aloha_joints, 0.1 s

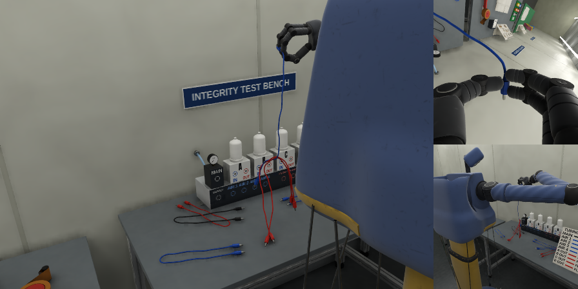R joints 107 89 -91 141 -26 15 73, 574 -200 698, 43 85 -32, -25 45 86, 3, tips 0 -15 159, 15 8 160, -15 13 160. Torso joints 934. Base. Camera -361 719 799, 79 -52 -32, -57 -82 -6
[1.866, 1.547, -1.592, 2.462, -0.454, 0.260, 1.275, 0.02, 0.000, -0.015, 0.159, 0.015, 0.008, 0.160, -0.015, 0.013, 0.160, 0.934, 0.000, 0.000, 0.000]

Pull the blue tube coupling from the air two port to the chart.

[1.889, 1.609, -1.552, 2.481, -0.490, 0.315, 1.291, 0.00, 0.000, 0.004, 0.146, 0.015, -0.007, 0.151, -0.015, -0.005, 0.150, 0.934, 0.000, 0.000, 0.000]
